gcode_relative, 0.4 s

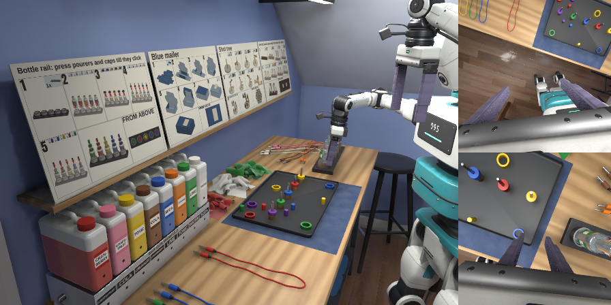R 369 -357 992, 11 -3 -99, -23 -97 1, 52. L 331 172 1338, 0 0 -100, 0 -100 0, 128. Base. Camera 782 1085 1548, 2 -94 -34, -100 -2 0

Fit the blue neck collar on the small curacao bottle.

T1 G91 G1 X4.8 Y46.5 Z-55.7 A0.2 B1.3 C-6.4 S51.7
